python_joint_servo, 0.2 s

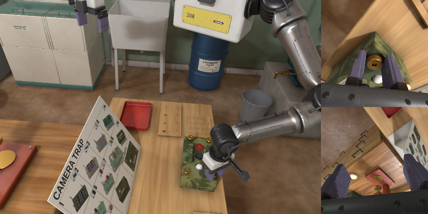R joints 68 59 -48 124 94 -115 62, 409 -300 472, 0 0 -100, 0 100 0, 94. L joints 45 47 -76 96 58 -74 -68, 459 272 92, 0 0 -100, 88 -47 0, 31. Torso joints 506. Base. Camera 1013 372 803, -67 -40 -63, -55 84 4
right.servo_j([1.194, 1.036, -0.841, 2.173, 1.640, -2.008, 1.082])
right.gripper.move(0.094)
left.servo_j([0.781, 0.825, -1.324, 1.675, 1.005, -1.286, -1.194])
left.gripper.move(0.031)
torso.move(0.506)
base.move(0.000, 0.000, 0.000)

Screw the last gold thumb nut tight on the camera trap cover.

right.servo_j([1.196, 1.035, -0.841, 2.172, 1.641, -2.009, 1.082])
left.servo_j([0.737, 0.818, -1.257, 1.680, 0.984, -1.319, -0.696])
